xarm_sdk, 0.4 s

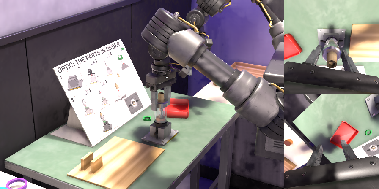R 437 -195 178, 0 0 -100, 48 87 0, 52. L 482 60 128, 0 0 -100, 33 94 0, 57. Camera -15 1377 755, 37 -85 -39, -92 -40 0
right.set_servo_cartesian([436.6, -194.5, 177.6, -179.9, 0.0, 151.0])
right.set_gripper_position(403)
left.set_servo_cartesian([481.7, 59.8, 127.5, 179.8, -0.2, 160.5])
left.set_gripper_position(440)

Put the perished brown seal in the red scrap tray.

right.set_servo_cartesian([436.5, -194.4, 177.7, -179.9, 0.0, 151.0])
left.set_servo_cartesian([481.5, 60.6, 127.3, 180.1, 0.0, 131.3])
